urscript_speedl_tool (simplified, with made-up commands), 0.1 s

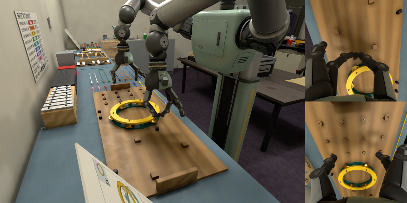R -145 302 904, 0 100 0, 94 0 35, 100, tips 0 -60 145, 23 100 131, 0 58 147, -23 103 129. L 22 305 544, 4 97 -25, -99 0 -14, 9, tips 0 14 144, 23 -78 145, 0 -12 146, -23 -89 140. Base. Camera 1239, 0 43 90, 100 0 0

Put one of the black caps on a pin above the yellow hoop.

right: speedl(in_tool([0.000, 0.000, 0.000, 0.00, 0.00, 0.00]), a=5)
right: rq_move(52)
right: set_thumb([0.000, 0.000, 0.000])
right: set_index([0.000, 0.000, 0.000])
right: set_middle([0.000, 0.000, 0.000])
right: set_ring([0.000, 0.000, 0.000])
left: speedl(in_tool([-0.052, 0.068, -0.018, -0.20, 0.40, 0.51]), a=5)
left: rq_move(255)
left: set_thumb([0.000, 0.000, 0.000])
left: set_index([0.000, 0.000, 0.000])
left: set_middle([0.000, 0.000, 0.000])
left: set_ring([0.000, 0.000, 0.000])
set_base([0.000, 0.000, 0.00])
